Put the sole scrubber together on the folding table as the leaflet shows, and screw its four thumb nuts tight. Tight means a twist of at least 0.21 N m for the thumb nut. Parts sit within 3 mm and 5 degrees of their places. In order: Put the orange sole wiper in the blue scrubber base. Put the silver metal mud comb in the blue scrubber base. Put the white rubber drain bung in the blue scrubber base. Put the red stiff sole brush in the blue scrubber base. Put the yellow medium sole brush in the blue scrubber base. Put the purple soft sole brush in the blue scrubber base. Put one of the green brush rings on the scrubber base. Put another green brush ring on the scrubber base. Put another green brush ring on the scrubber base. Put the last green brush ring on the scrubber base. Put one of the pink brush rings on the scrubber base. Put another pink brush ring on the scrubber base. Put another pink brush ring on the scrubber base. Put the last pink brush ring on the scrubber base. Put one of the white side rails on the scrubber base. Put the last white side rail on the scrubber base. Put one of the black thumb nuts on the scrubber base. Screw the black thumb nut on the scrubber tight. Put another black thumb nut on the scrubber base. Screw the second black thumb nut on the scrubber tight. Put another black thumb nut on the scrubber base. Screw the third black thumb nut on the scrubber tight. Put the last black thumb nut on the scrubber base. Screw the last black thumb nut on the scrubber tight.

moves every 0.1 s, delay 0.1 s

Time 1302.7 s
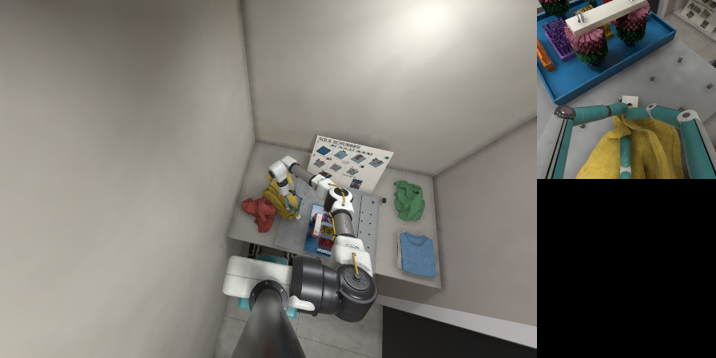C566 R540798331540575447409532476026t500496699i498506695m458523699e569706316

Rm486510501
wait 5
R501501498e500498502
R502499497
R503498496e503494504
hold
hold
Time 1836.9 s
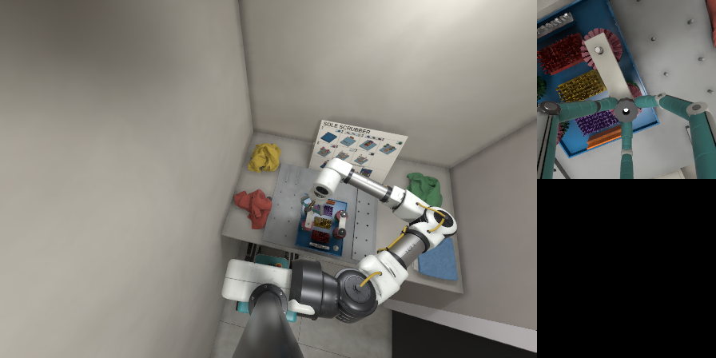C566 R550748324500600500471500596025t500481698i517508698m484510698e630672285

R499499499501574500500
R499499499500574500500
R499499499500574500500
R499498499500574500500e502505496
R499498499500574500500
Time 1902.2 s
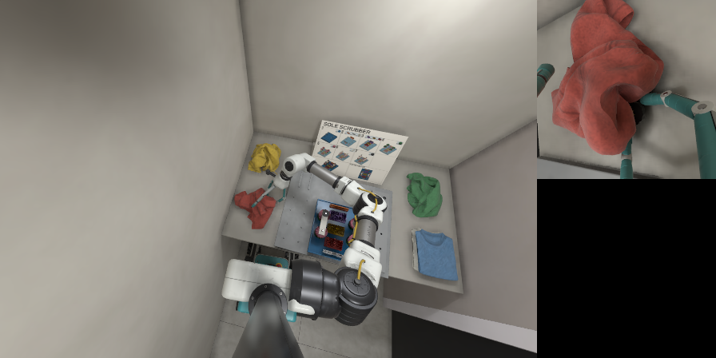C566 R498776343460587472571549551095t500392695i523513700m477514700e596698307

Ri493497500m506496500
Ri492496499m506497500
Ri491496498m506498499
Ri489496497
Ri488498497
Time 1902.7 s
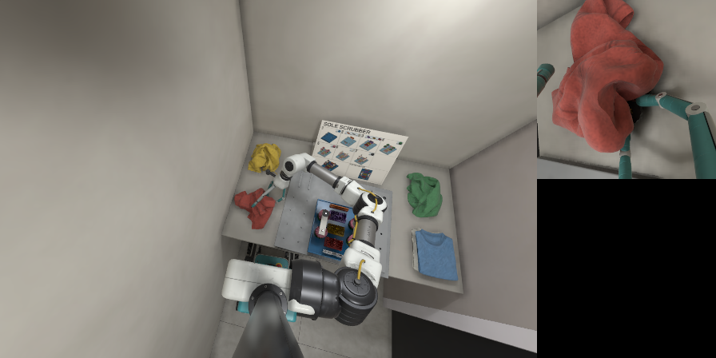C566 R498776343460587472571549551089t500392695i519509701m478510701e596698307

Ri487499497
Ri487501497
Ri487502497
Ri488501497
Ri488499497
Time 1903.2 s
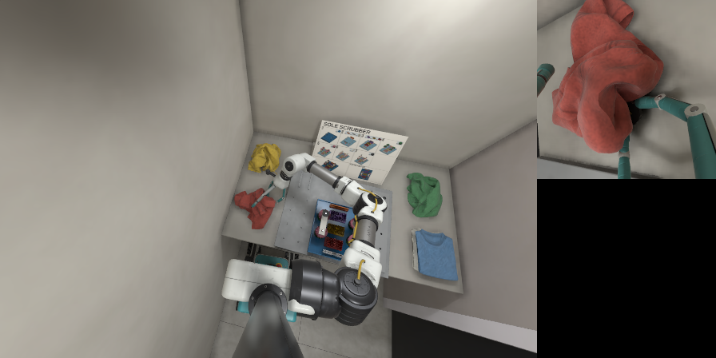C566 R498776343460587472571549551089t500392695i516510700m476509701e596698307

Ri490497497
Ri491495497
Ri492493497
Ri492493497
Ri492494497
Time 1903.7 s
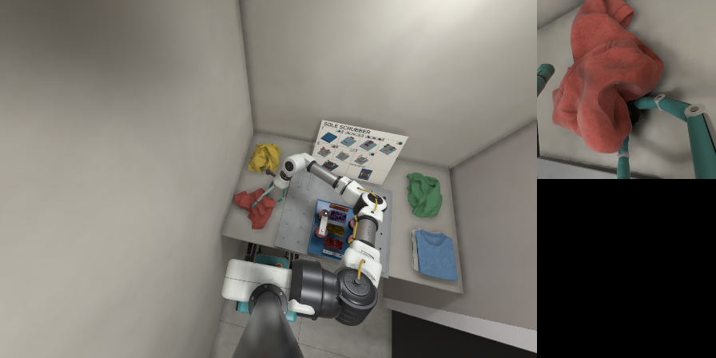C566 R498776343460587472571549551088t500392695i516508700m476509701e596698307

Ri492497498
Ri491501498
Ri490503498
R500499501i491504498
R502499503i491504498
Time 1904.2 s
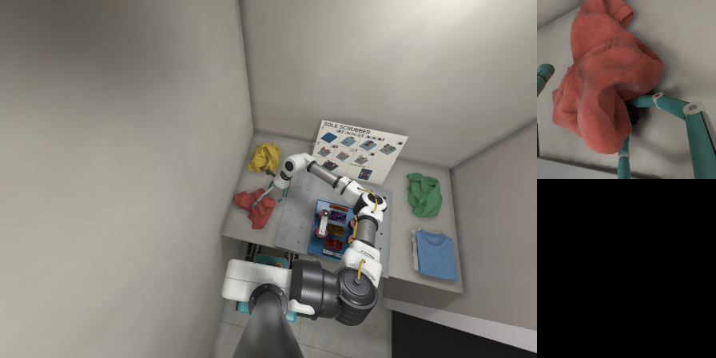C566 R498776343460587472571549551088t500392695i516507699m476509701e596698307

R505500505i491504498
R506500506i490501498
R506499506i490498498
R506499506i491495498
R506499507i492492498
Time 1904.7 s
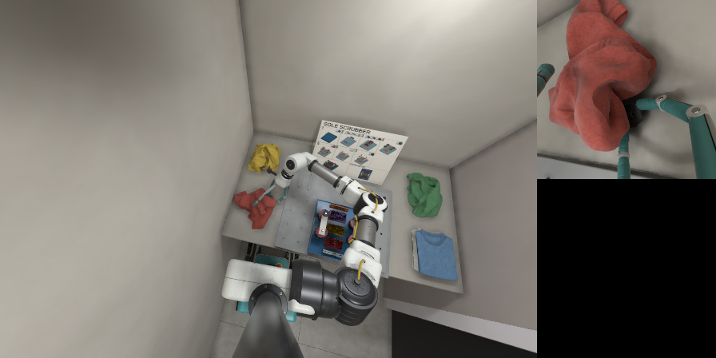C566 R500776345460587472571549551090t500392695i516512700m476509701e596698307

R507499506i493491497
R505499505i493492497
R503499502i492496497
Ri491502498
Ri492505499
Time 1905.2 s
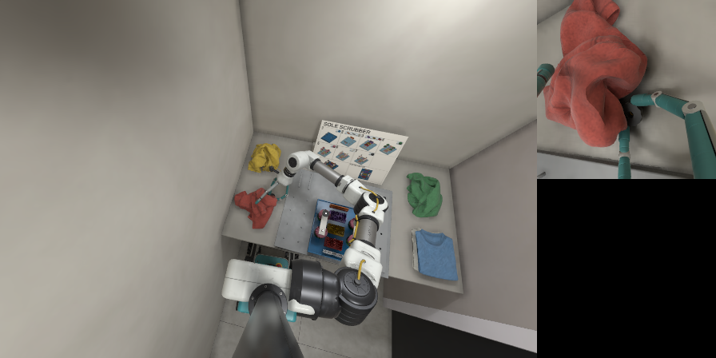C566 R502776348459587472571549551086t500392695i515503699m477511701e596697307

Ri496507500m508498499
Ri498508501m512498497
Ri500508501m513499497
Ri500505500m513500497
Ri498500499m513500497
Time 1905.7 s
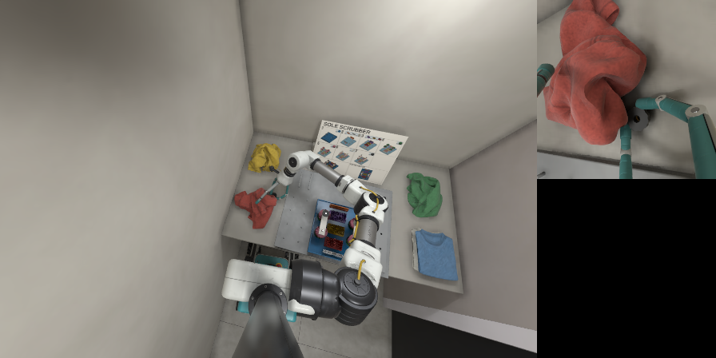C566 R502776348460587472571549551086t500392695i517513701m483509700e596697307

Ri494495498
Ri492491497
hold
R499499500
R501498502
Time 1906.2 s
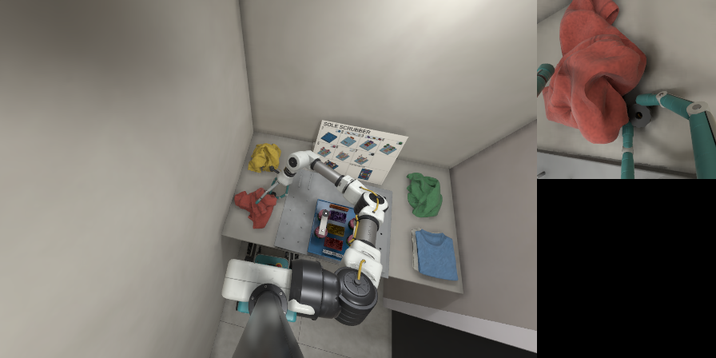C566 R502776348460587472571549551085t500392695i521508700m487510699e596697307

R503498505
R505498507
R505499507
R505499507
R505499508
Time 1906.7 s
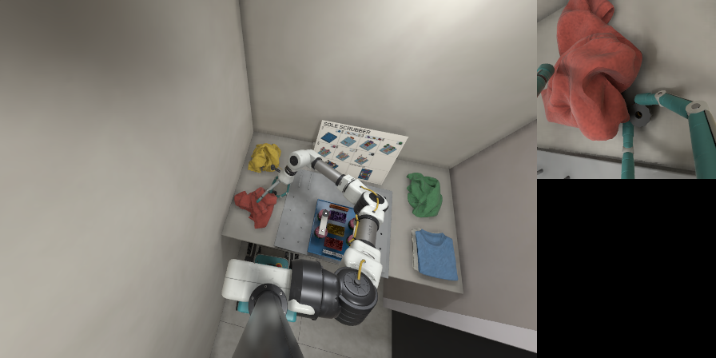C566 R504776350460587472571549551085t500392695i521507700m487510699e596697307

R505499508
R505498508
R505498507
R505498508
R505499507
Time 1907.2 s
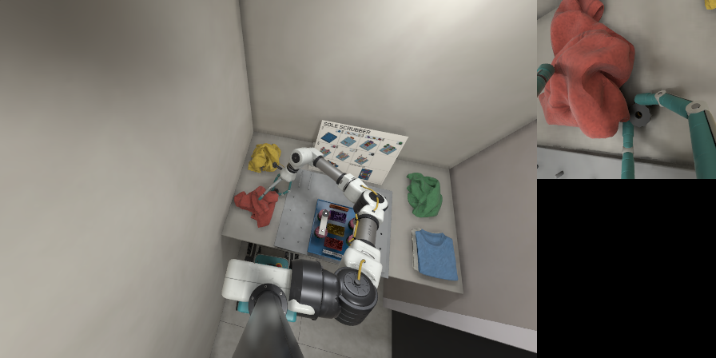C566 R507776353460587472571549551085t500392695i521507700m487510699e596696308

R504499507
R503499504
hold
hold
hold
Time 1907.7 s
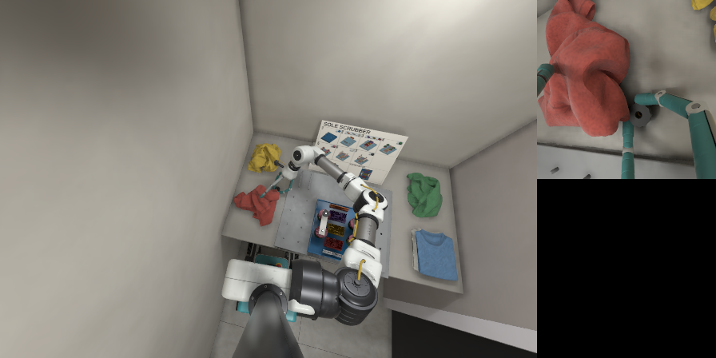C566 R508776355460587472571549551085t500392695i521507700m487510699e595696308

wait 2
Ri506504500m495503500
Ri506503500m496502499
Rm496502499
Ri504503500m494503500
Ri501503500m492503501
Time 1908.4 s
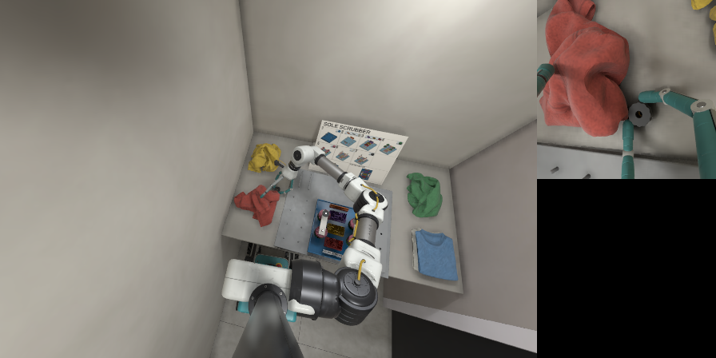C566 R508776355460587472571549551092t500392695i526510700m483513698e595696308

Ri499503500m493502501
hold
hold
Ri499501500
hold
hold
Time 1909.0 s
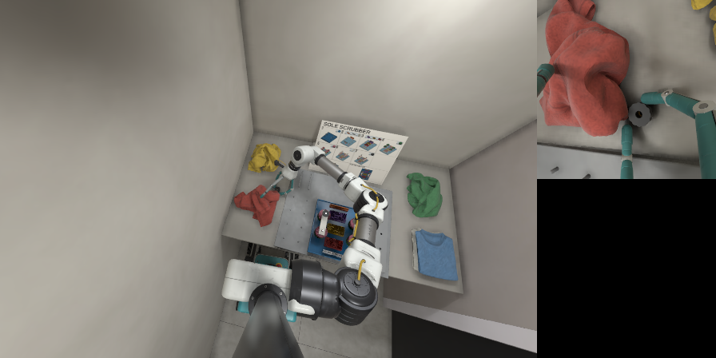C566 R508776355460587472571549551098t500392695i526514700m475515699e596696308

R497499497
R495499494
R493499491
R492499490
R492500491
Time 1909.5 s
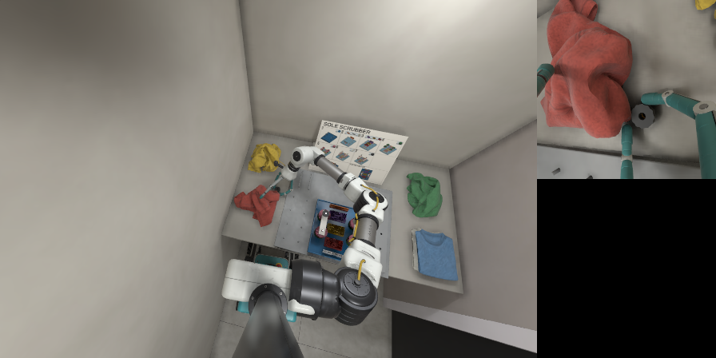C566 R507776354460587472571549551098t500392695i525515700m475515699e596696308

R492500491
R492499491
R493499492
R495499494
R497499496
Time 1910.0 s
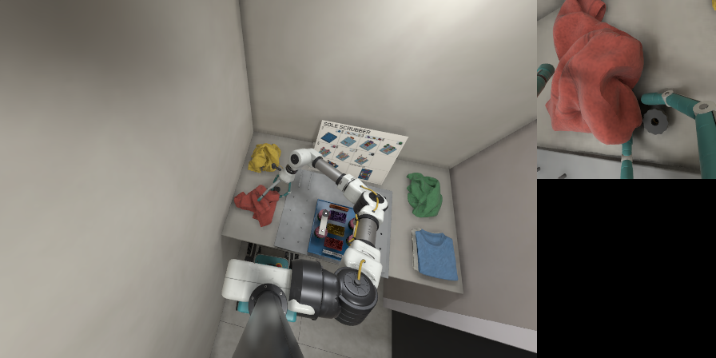C566 R504776351460587472571549551098t500392695i525515700m475515699e596697308

hold
hold
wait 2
Ri493496500m503497500
hold
Ri493496500
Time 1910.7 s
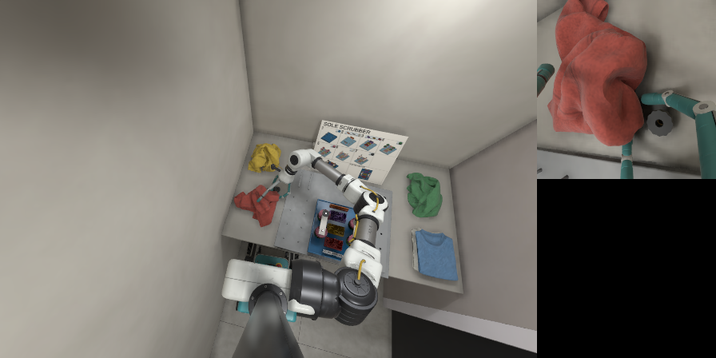C566 R504776350460587472571549551094t500392695i522513700m477514699e596697307

hold
Rm501500500
hold
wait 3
R497498494
R494498489
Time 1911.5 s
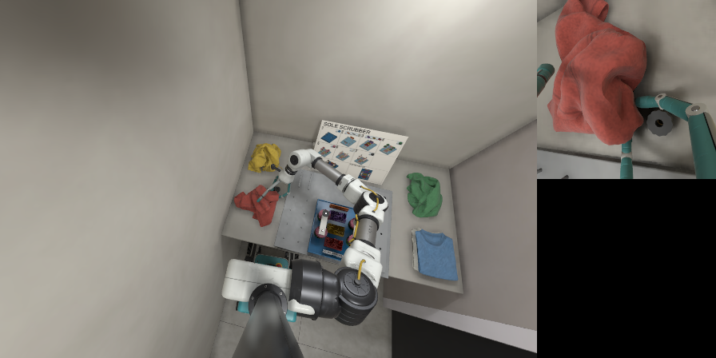C566 R504776350460587472571549551089t500392695i517510700m479512699e596697307

R492497486
R492497485
R491498485
R491498484
R490498484
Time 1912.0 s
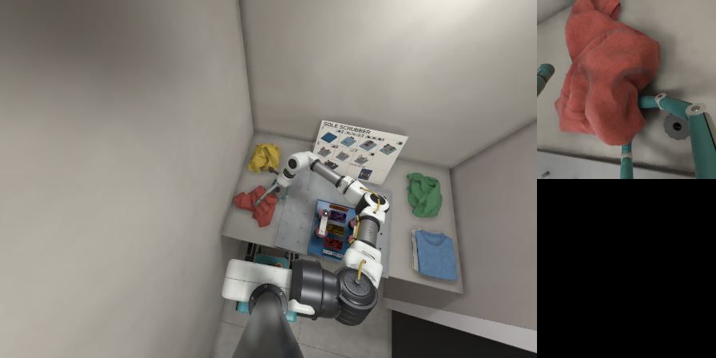C566 R501775344460587472571549551089t500392695i517510700m479513699e597697306

R490497484
R490498484
R490498485
R492498489
hold
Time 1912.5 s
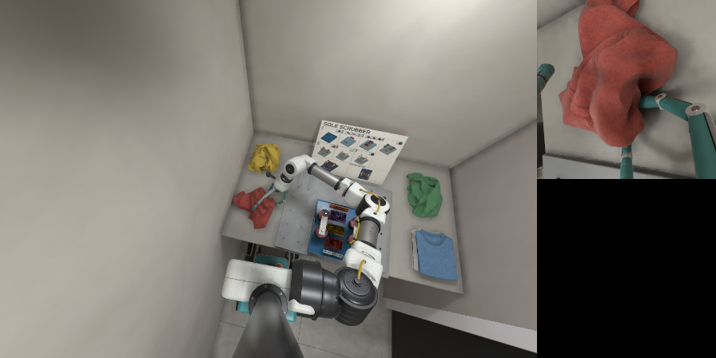C566 R497775339460587472571549551089t500392695i517510700m479513699e598698305

hold
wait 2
R500499499
R504498500
R510497502
R514495503
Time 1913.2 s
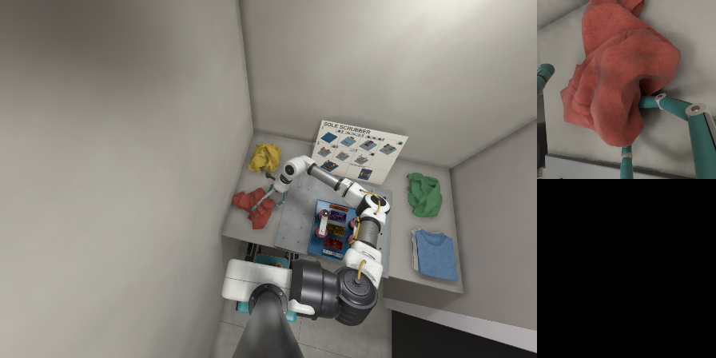C566 R498775338460587472571549551089t500392695i517510700m479513699e598698305

R516494504
R515491503
R514488502
R511484502
R508482501
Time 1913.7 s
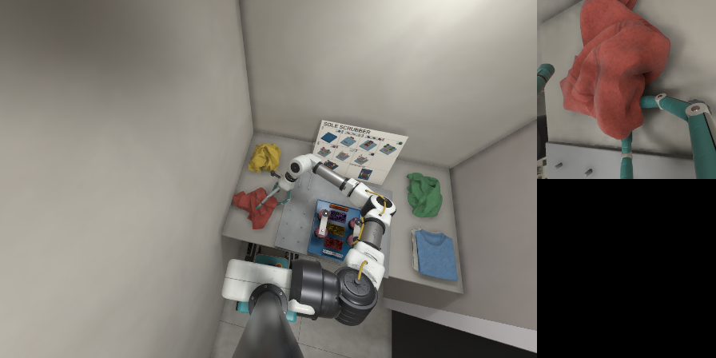C566 R504772340460587472571549551089t500392695i517510700m479513699e602696304

R504485501
hold
hold
hold
hold
Ri505503500m493504501
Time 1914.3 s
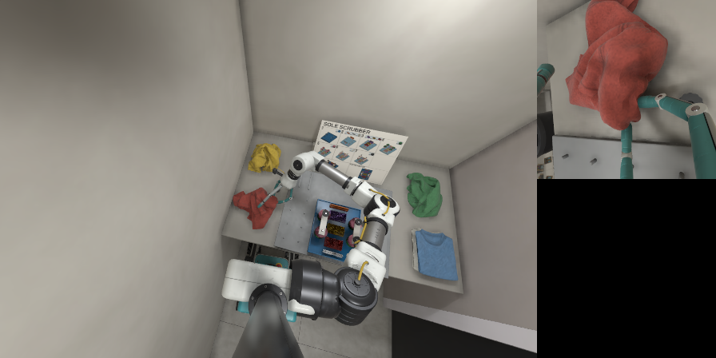C566 R506767340460587472571549551089t500392695i517510700m479513699e604694303

Ri506503500m492504501
R499499499i506503500
Ri506504500m493504500
Ri506504500m494504500
Ri507504500m494504500
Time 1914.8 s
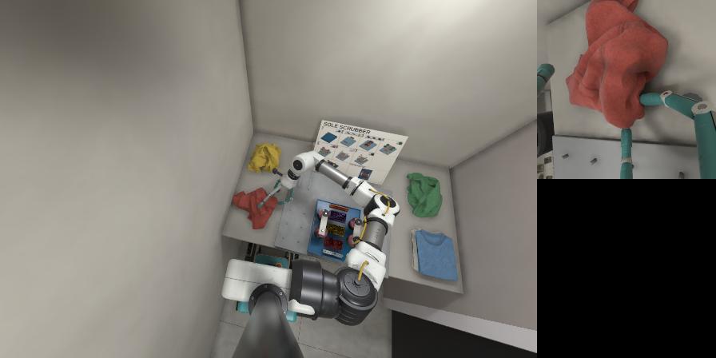C566 R506767340460587472571549551102t500392695i525515700m469518700e604694303

Ri507504500m495503500
Ri507504500
Ri506504500
hold
hold
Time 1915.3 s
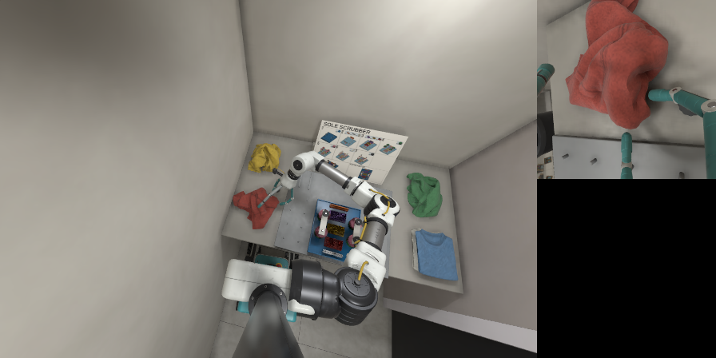C566 R506767340460587472571549551115t500392695i535521700m464521700e604694303

hold
R503488507
R507479514
R507478515
hold
hold
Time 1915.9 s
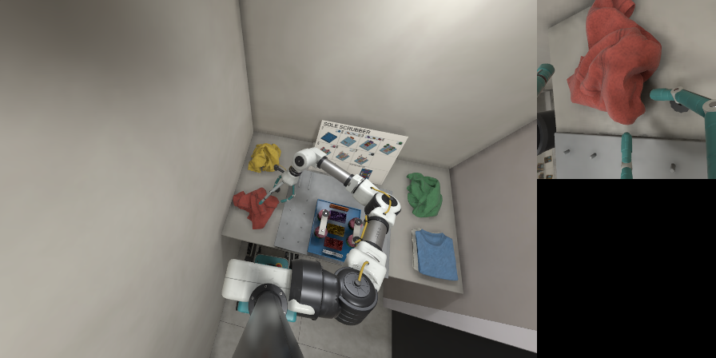C566 R507763344460587472571549551115t500392695i536521700m463521700e604692305

hold
hold
hold
R499498501502497499500t500517504i495497499m505497499
R499497502504494499500t500523504i490494499m510494499
R499495504506490498500t500520503i490494499m510494499
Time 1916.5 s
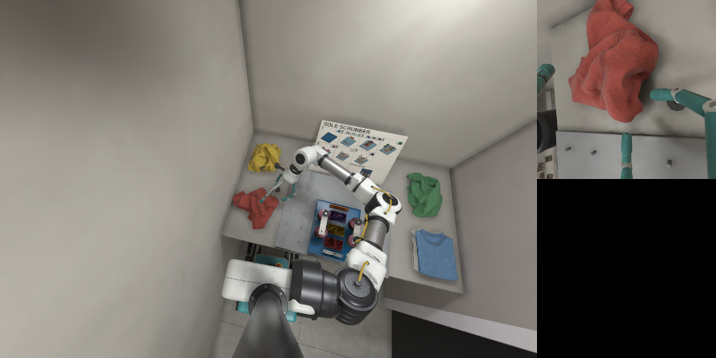C566 R508762345460587472570548552105t500402698i534520700m466520700e604690306

R498495505508487497500t500513501i496497500m504497500
R498493506510484496500t500512500i497498500m503498500
R499493507512482496500t500512500
R499492507513481495500t500512500
R500492507513481495500t500512500
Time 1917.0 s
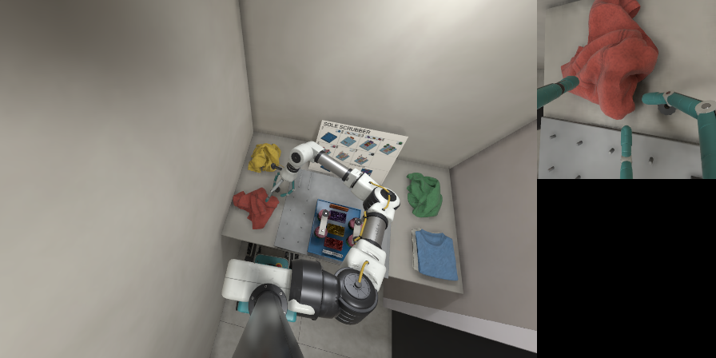C566 R508760347468592476561540568077t500425699i526515699m474515699e602687309

R499492507513480495500t500512500
R500494507512480495500t500512500
R499497507511479495500t500512500
R499502506510479495500t500512500
R498506505509479495500t500512500
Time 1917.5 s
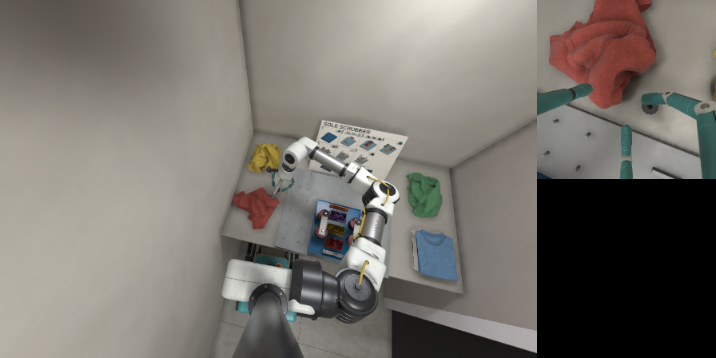C566 R509758351481597486539521590062t500447699i525515699m475515699e599682314

R498509504508478495500t500512500
R498510504507478494500t500512500
R497510504507478494500t500512500
R496511504507478494500t500501500i499499500m502499500
R497512504507478495500t500505499i492495498m508495498
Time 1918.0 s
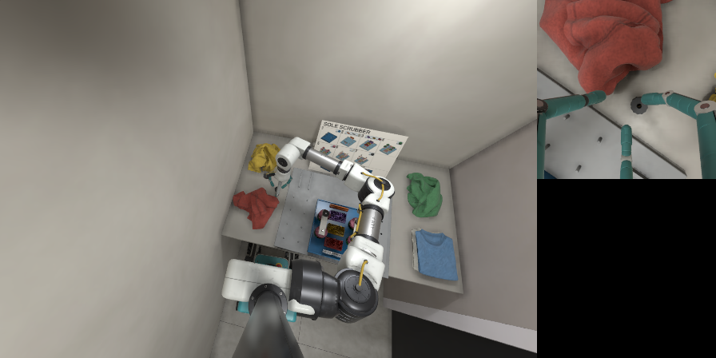C566 R510763353491599492511509599049t500466700i525515699m475515699e594680317

R497512502507480495500t500503500i500500501m499500500
R497513502506482495500i502501501m498501501
R497516501505486496500t500501500i502501501m498501501
R498520501504490497500t500502500i502501500m498501500
R499520501502494499500m499501500
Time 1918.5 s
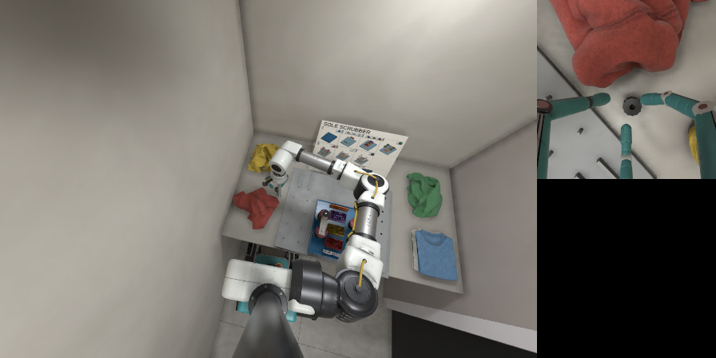C566 R509768354499600499487501599045t500469699i524514700m475514700e591680319

R499517500
R499510500
hold
hold
hold
